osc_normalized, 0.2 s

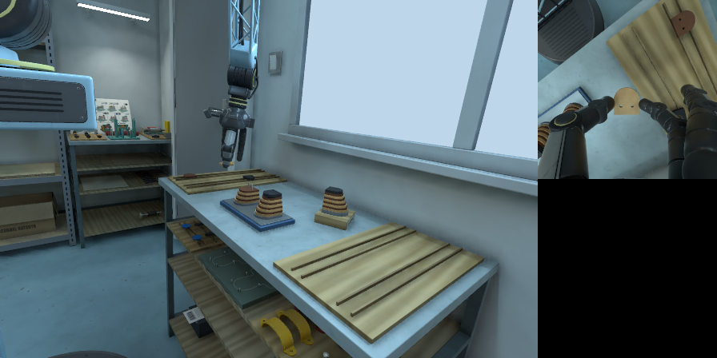R 579 217 118, -11 7 -99, 58 81 -1, 40, tips 0 -33 175, 30 96 176, 0 30 178, -30 94 176. Base. Camera 134 -631 307, 57 78 -25, 81 -58 7

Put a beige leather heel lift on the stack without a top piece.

[-0.019, -0.198, 0.021, 0.023, 0.026, 0.225, 0.67, 0.000, 0.000, 0.000, 0.000, 0.000, 0.000, 0.000, 0.000, 0.000, 0.000, 0.000, 0.000, 0.000, 0.000, 0.000]
